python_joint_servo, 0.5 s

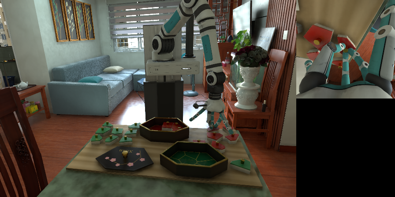R joints -33 45 119 0 16 -103, 417 237 49, 0 0 -100, -72 69 0, 11, tips 0 -14 148, 111 -36 131, 8 11 148, -8 10 148, -111 -36 131. Torso joints 719. Base. Camera 1360 -49 514, -95 -5 -31, -3 100 -5
arm.servo_j([-0.583, 0.782, 2.074, 0.007, 0.285, -1.804])
arm.gripper.move(0.011)
arm.move_thumb(0.000, -0.014, 0.148)
arm.move_index(0.111, -0.036, 0.131)
arm.move_middle(0.008, 0.011, 0.148)
arm.move_ring(-0.008, 0.010, 0.148)
arm.move_little(-0.111, -0.036, 0.131)
torso.move(0.719)
base.move(0.000, 0.000, 0.000)

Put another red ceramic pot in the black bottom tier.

arm.servo_j([-0.582, 0.766, 2.082, 0.007, 0.294, -1.806])
arm.gripper.move(0.000)
arm.move_thumb(0.000, -0.009, 0.145)
arm.move_index(0.107, -0.035, 0.133)
arm.move_middle(0.006, 0.008, 0.145)
arm.move_ring(-0.005, 0.006, 0.145)
arm.move_little(-0.108, -0.035, 0.133)
